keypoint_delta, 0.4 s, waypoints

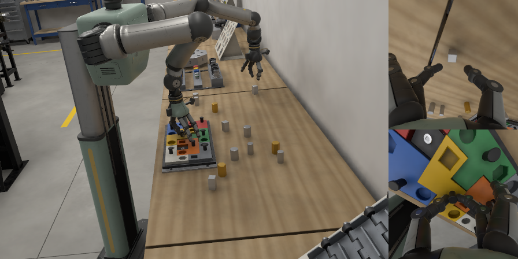R -123 718 1511, 4 100 2, 73 -2 -68, 7, tips 0 -14 143, 23 78 145, 0 11 146, -23 77 145. L 270 667 2041, 0 100 0, 39 0 -92, 42, tips 0 31 145, 23 -103 129, 0 -29 146, -23 -103 129. Base. Camera 772, -4 42 90, 100 9 0

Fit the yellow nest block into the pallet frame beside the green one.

R500505499505499496495499506t500522489i500500500m500466479r500500500 L500500500502500496500499504t500501500i500500500m500499500r500500500 B500500500
